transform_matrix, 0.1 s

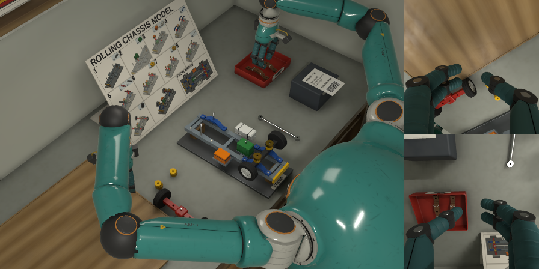R 547 -329 143, 0 0 -100, -8 100 0, 27, tips 0 -23 145, 12 21 147, -12 22 147. L 519 286 128, 0 0 -100, 81 -59 0, 29, tips 0 23 145, 12 -23 146, -12 -22 146. Base. Camera -257 808 1315, 46 -49 -74, -73 -68 -1
right matrix: -0.997 -0.080 -0.003 0.547 -0.080 0.997 0.001 -0.329 0.003 0.001 -1.000 0.143; gripper: 0.027; thumb: 0.000 -0.023 0.145; index: 0.012 0.021 0.147; middle: -0.012 0.022 0.147
left matrix: 0.586 0.810 0.001 0.519 0.810 -0.586 -0.004 0.286 -0.003 0.004 -1.000 0.128; gripper: 0.029; thumb: 0.000 0.023 0.145; index: 0.012 -0.023 0.146; middle: -0.012 -0.022 0.146
base: 0.000 0.000 0.000

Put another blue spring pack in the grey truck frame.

right matrix: -0.997 -0.080 -0.004 0.547 -0.080 0.997 0.000 -0.329 0.004 0.001 -1.000 0.142; thumb: 0.000 -0.022 0.145; index: 0.012 0.022 0.147; middle: -0.012 0.022 0.146
left matrix: 0.477 0.879 -0.001 0.518 0.879 -0.477 0.000 0.340 -0.001 -0.001 -1.000 0.122
